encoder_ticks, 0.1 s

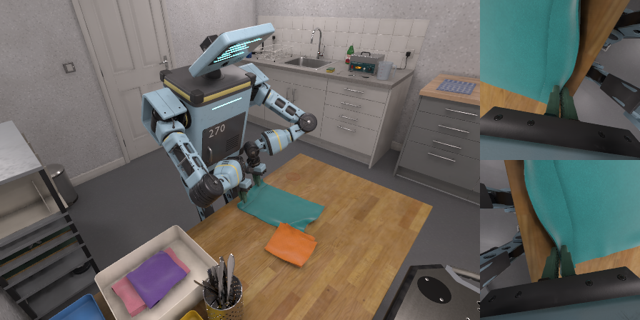R joints 72 11 -118 120 36 -84 22, 209 -17 774, 19 3 -98, 97 17 19, 7. L joints 74 27 -127 133 28 -84 43, 175 129 775, 17 3 -99, -97 -17 -17, 5. Torso joints 494. Base. Camera 917 -710 1651, -61 58 -54, 71 70 -4
2872,2177,704,3408,2455,1097,2297,7,2886,2354,600,3562,2363,1087,2537,5,494,0,0,2048

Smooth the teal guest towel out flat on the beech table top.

2894,2194,747,3398,2569,1127,2236,7,2928,2387,636,3566,2480,1158,2474,5,494,0,0,2048
